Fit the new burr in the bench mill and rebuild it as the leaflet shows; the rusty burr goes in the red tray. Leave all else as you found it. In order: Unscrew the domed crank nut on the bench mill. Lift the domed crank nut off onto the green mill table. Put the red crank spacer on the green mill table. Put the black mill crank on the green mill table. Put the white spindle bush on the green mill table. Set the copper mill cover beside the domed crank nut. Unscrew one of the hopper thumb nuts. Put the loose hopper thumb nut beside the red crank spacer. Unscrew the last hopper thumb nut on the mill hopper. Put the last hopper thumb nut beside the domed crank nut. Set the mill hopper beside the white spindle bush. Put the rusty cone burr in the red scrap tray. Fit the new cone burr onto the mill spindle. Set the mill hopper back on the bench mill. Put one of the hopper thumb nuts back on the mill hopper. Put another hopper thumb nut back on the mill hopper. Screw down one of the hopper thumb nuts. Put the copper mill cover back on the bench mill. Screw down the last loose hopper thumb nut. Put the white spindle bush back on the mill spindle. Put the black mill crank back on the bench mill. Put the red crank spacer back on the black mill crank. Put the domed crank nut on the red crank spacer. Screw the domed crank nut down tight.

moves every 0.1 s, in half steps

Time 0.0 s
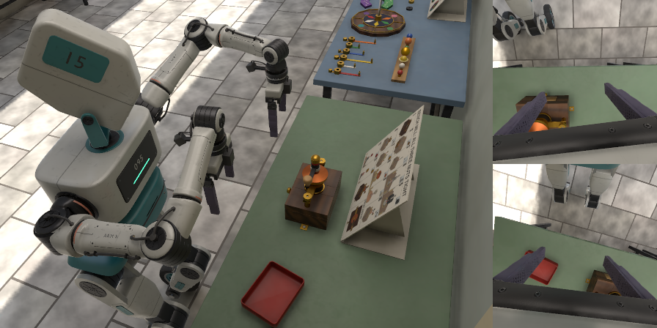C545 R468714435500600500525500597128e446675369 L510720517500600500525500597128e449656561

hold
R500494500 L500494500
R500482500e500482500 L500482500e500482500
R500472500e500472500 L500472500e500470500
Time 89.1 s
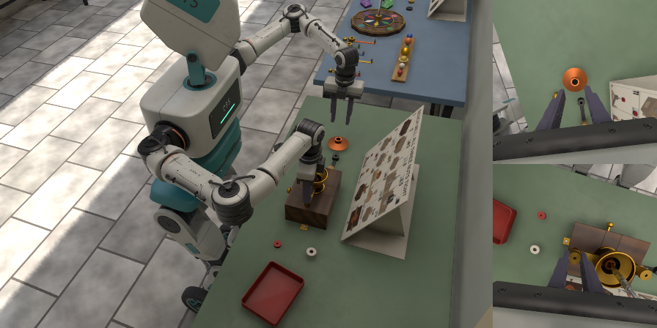C545 R530743452500600500515500599023e480677395 L568744543500600500593500463043e532671608

R500500500500390500515
R500500500500432500509
R500500500500476500500
hold
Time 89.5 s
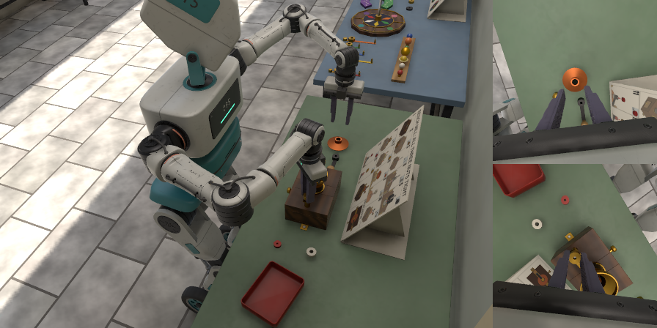C545 R530743452500600500463500593023e480677395 L568744543500600500593500463043e532671608

hold
hold
R500500500500508500500
R500500500500550500500
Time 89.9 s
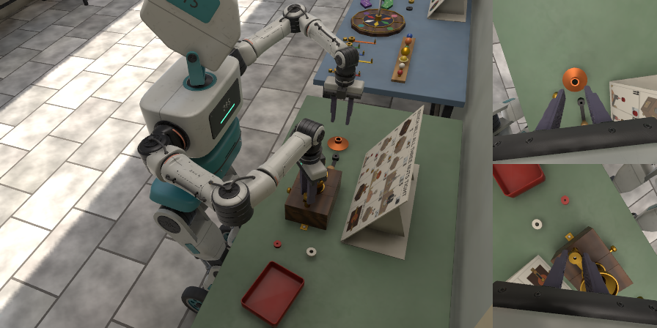C545 R530743452500600500465500594032e480677395 L568744543500600500593500463043e532671608

R500500500500594500500
R500500500500614500500
R500500500500618500500
R500500500500618500500e500486502
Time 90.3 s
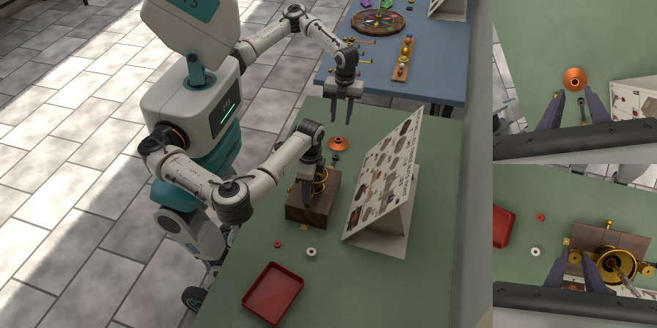C545 R530743452500600500542500591032e480676396 L568744543500600500593500463043e532671608

R500500500500618500500
R500498500502618500500
R500500500502618500500
R500500500500618500500e498484501
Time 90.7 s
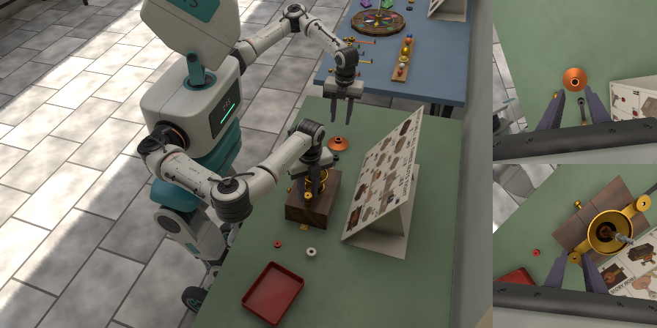C545 R530743452500600500597500523032e480674396 L568744543500600500593500463043e532671608

R500500502500618500500
R500500502500618500500
R500500500500618500500
R500500498500618500500
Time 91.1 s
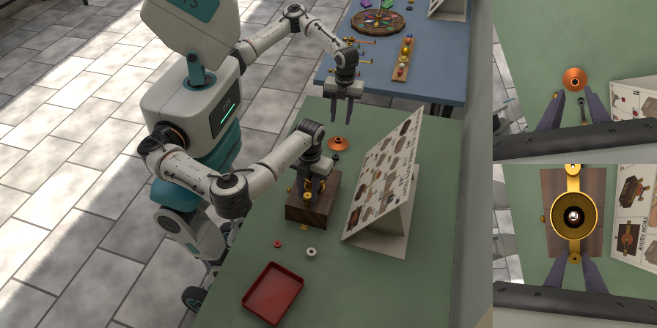C545 R530743452500600500579500439032e480671396 L568744543500600500593500463043e532671608

R500500500500618500500
R500500500500618500500e499484504
R500500500500618500500
R500500500500618500500
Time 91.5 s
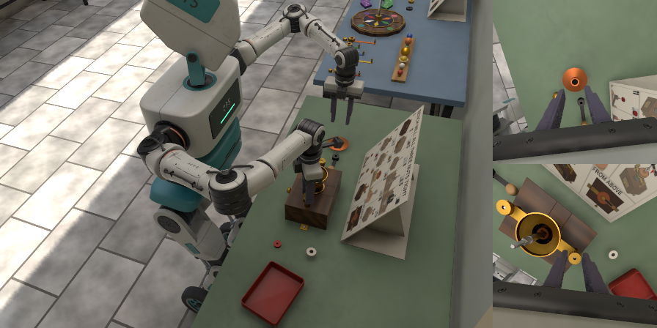C545 R530743452500600500501500400032e479668397 L568744543500600500593500463043e532671608

R500500500500618500500
R500500500500616500500e499480506
R500498500500616500500
R500498500500618500500
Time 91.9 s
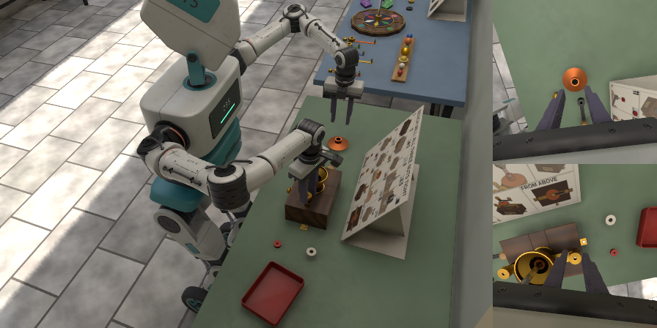C545 R530743452500600500423500436032e479665398 L568744543500600500593500463043e532671608

R500500500500618500500
R500502500500618500500
R500500500500610500481
R500500500500568502500
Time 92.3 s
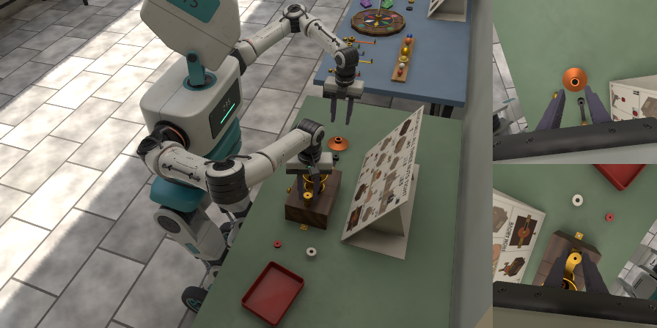C545 R530743452500600500402500518032e478662398 L568744543500600500593500463043e532671608

R500500500500524500500
R500500500500504500500
hold
hold
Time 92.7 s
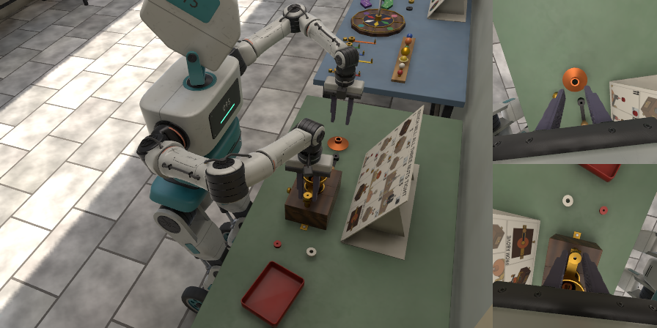C545 R530743452500600500404500529032e479661399 L568744543500600500593500463043e532671608

hold
hold
R500500500500492500500
R500500500500450500500
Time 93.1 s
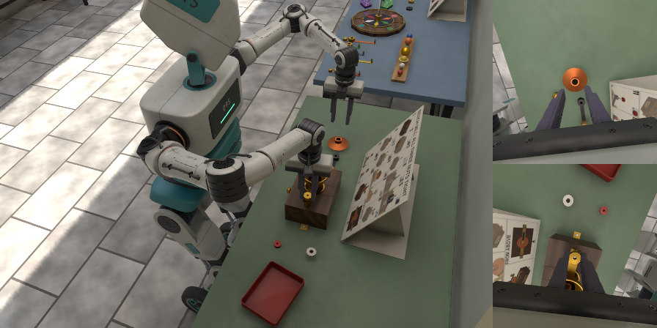C545 R529743452500600500404500526023e479661399 L568744543500600500593500463043e532671608

R500500500500406500500e501510496
R500500500500386500500
R500500500500382500500
R500500500500382500500
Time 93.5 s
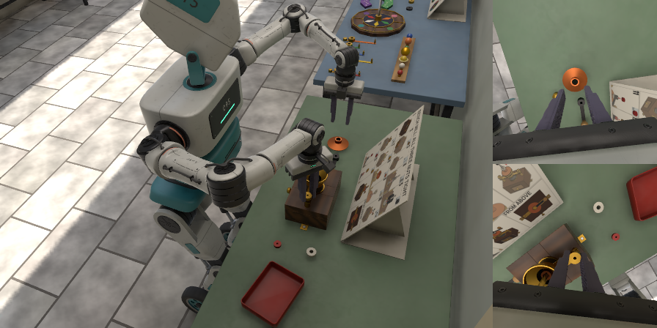C545 R529743452500600500414500450023e479665398 L568744543500600500593500463043e532671608

R500500500500382500500
R502500500500382500500
R502500500500382500500e500508498
R502500500500382500500
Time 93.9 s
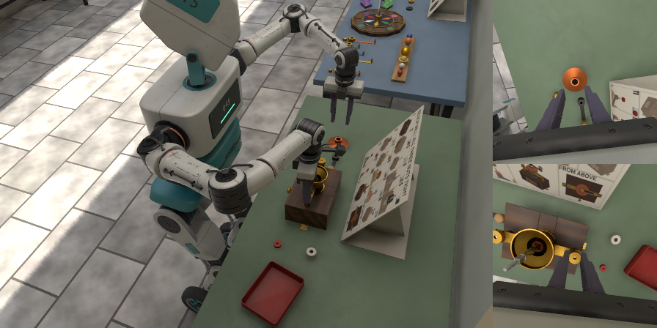C545 R529743452500600500485500401023e479668397 L568744543500600500593500463043e532671608

R502500500500382500500
R502500500500382500500
R502500500500382500500
R502500500500382500500
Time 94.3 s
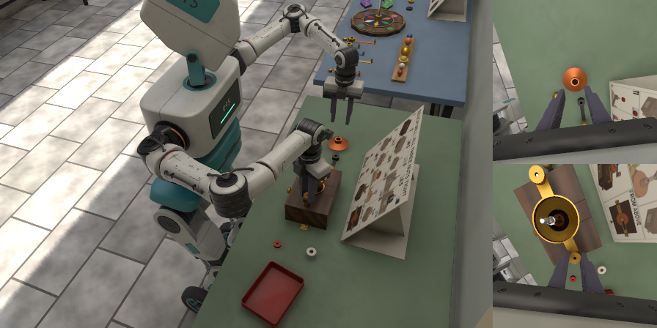C545 R529743452500600500568500427023e480671396 L568744543500600500593500463043e532671608

R502500500500382500500e500506498
R502498500500382500500
R500500500500382500500
R500500500500382500500
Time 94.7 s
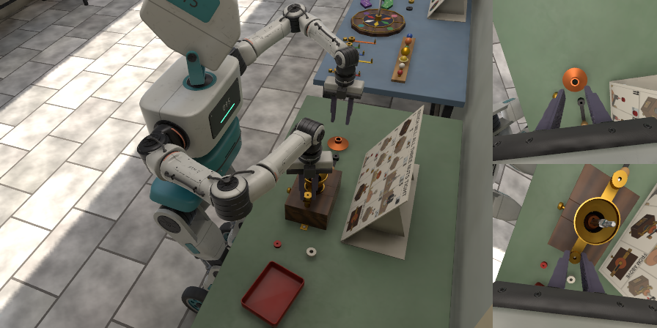C545 R530743452500600500600500507023e480673396 L568744543500600500593500463043e532671608

R500500500500382500500
R500500500500382500500
R500500500500382500500e500502500
R500498500500382500500
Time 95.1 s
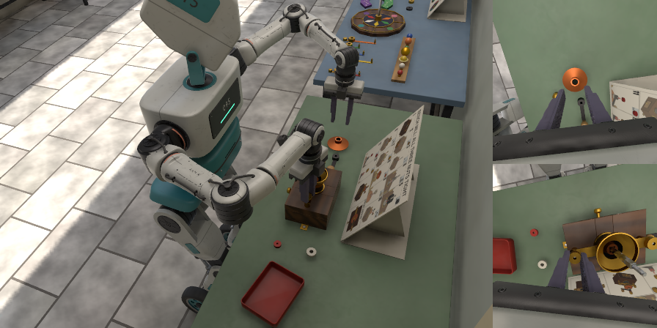C545 R530743452500600500556500583023e480675395 L568744543500600500593500463043e532671608

R500498500500382500500
R500498500500382500500
R500498500498392500500
R500496500498432500500
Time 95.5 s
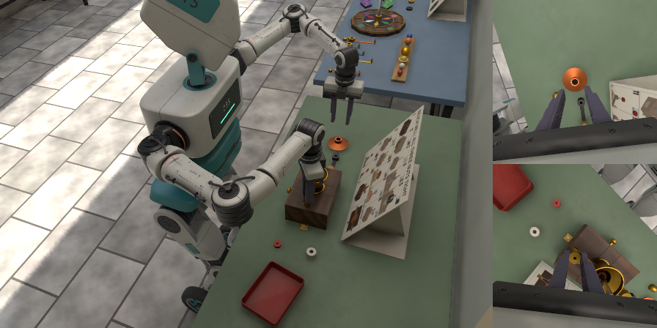C545 R530743452500600500473500596023e480677395 L568744543500600500593500463043e532671608

R500496500
R500496500
R500498500500500500500
hold
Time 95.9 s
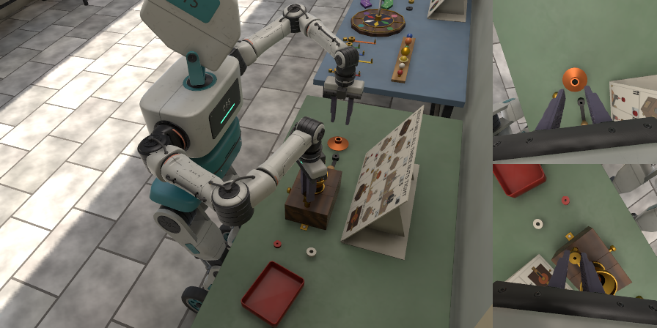C545 R530742452500600500463500593023e480677395 L568744543500600500593500463043e532671608

hold
R500480500 L490496479500524500493
R498460500 L481490457500552500500
R495450497500502500500 L473486438500572500500
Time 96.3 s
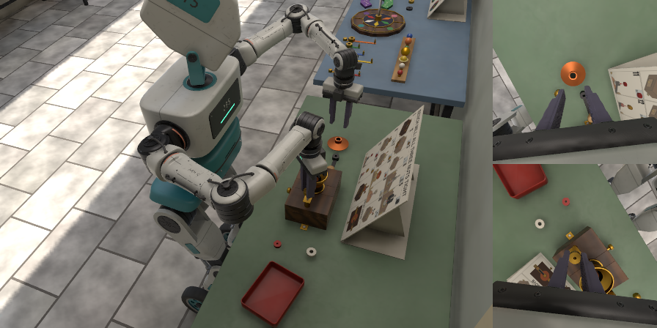C545 R529736452500600500463500593023e480675396 L566743536500600500580500440035e534671605

R490454491500510500500 L467484429500584500500e525480455
R477480484500538502500 L465484424500590500500
R463508475500566500500e468492472 L465482422500590500500
R454528469502582500500e457500463 L463484421498590500500
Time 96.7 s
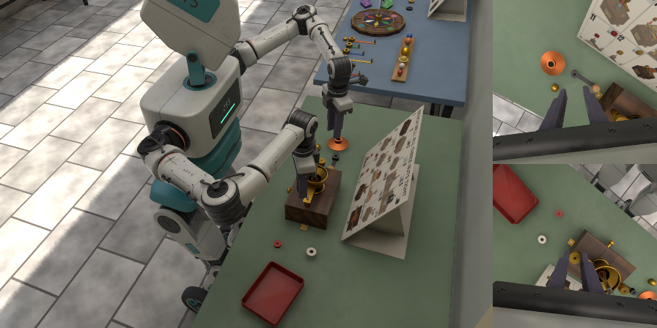C545 R523734448501600500498500600023e475672392 L558739519500600501524501403036e540667594

R449536465502588500500 L465484422498590500500
R445540464500588502500 L465484422500590500500
R445540464500588502500 L465482422500590502500e518490432
R447538465502588500500 L465482424498592501500e514490433
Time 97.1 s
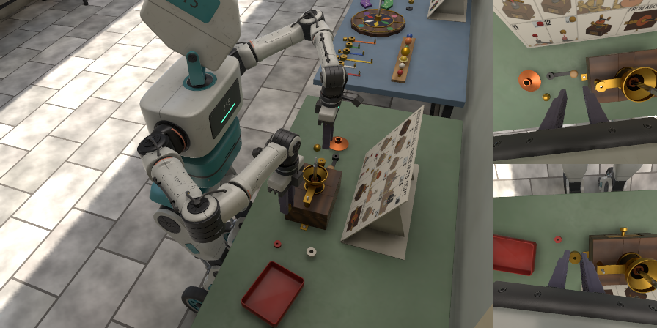C545 R511743440500600500561500579023e464675384 L550735502500600501457500410036e544665579

R447538465500590500500 L466484426498588500500e512496433
R447540463500590502500 L473488438498572500500e507496442
R447540463500588502500 L482492455498552500500
R447538465500588500500 L489494477498528500500
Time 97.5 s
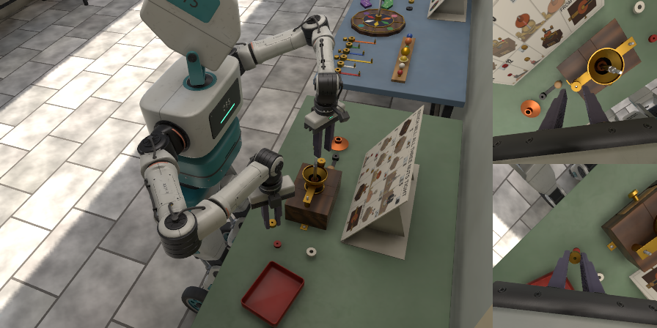C545 R500751432500600500597500524023e451678377 L545733490500600500419500441036e546664566

R447538465500588500500
R450544468500586500500e436518483 L500500500
R459548474500576502500e451516489
R473544483500546502500
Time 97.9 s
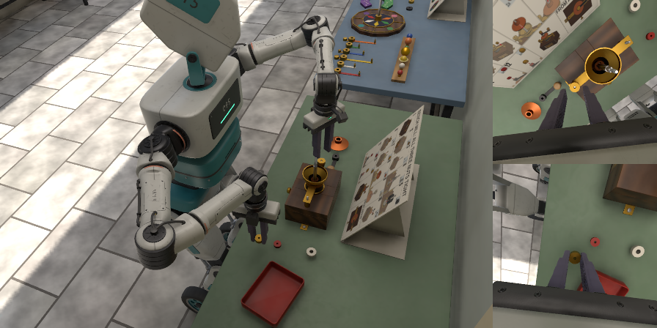C545 R490761426500600500594501465023e438683373 L545733490500600500419500442036e546664566

R488538491
R495524497
hold
hold
hold
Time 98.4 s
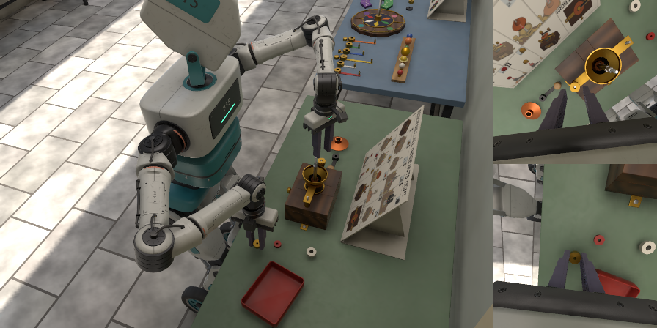C545 R489766425499600500593501463023e436685373 L545733490500600500419500442036e546664566

R502516500 L500506500502528500500
R502532500 L500516500502552500500
R500532500 L500536500500540500500
R500520500 L502550500500518500500e505520503
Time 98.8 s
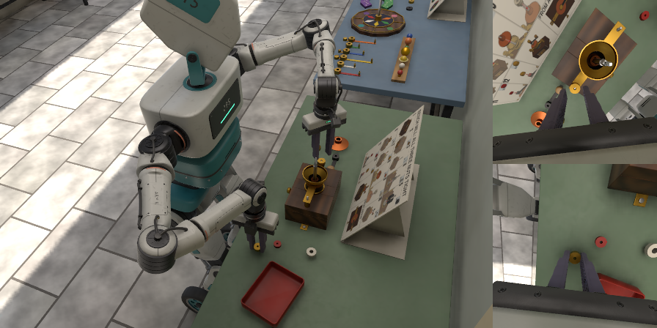C545 R489771425499600500593501463023e437687373 L545737490500600500407500464036e547667565

R500510500 L500544500
R500504500500500498515 L498530500500500500477
R500500500500500498509 L500516500
hold
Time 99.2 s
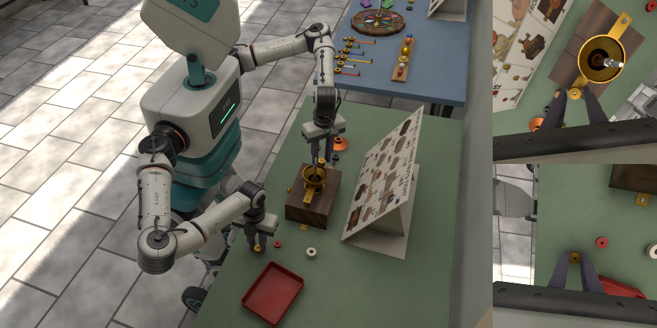C545 R489772425500600500593500463023e437688373 L545744490500600501406500466031e548670565

hold
hold
hold
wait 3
R500476500 L500500500498450500500
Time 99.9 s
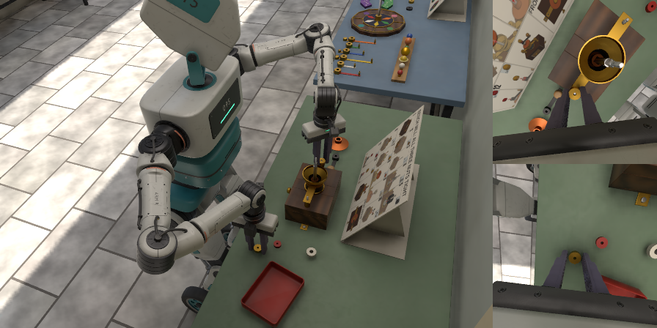C545 R489771425500600500593500463032e437688373 L545744490500600500408500461023e548670565

R505450497 L500500500500400500500e498488501
R519430490 L500500500500384500500
R535422482 L502500500500384500500e496484499
R553422474 L502500500500382500500
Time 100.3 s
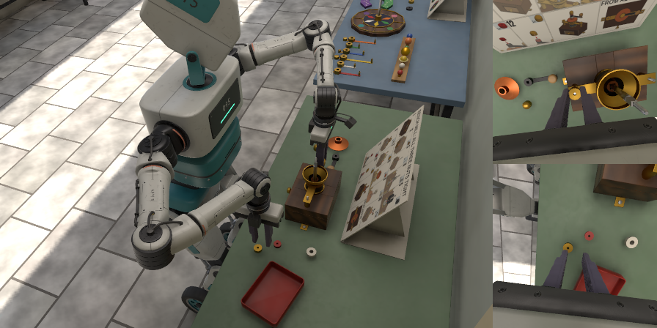C545 R494756422500600500593500463032e437683373 L545744490500600500470500404023e547667565

R563426470 L502500500500382500500e496486499
R553442474 L502500500500382500500
R535462482 L502500500500382500500e495482497
R519480490e511484505 L502500500500382500500
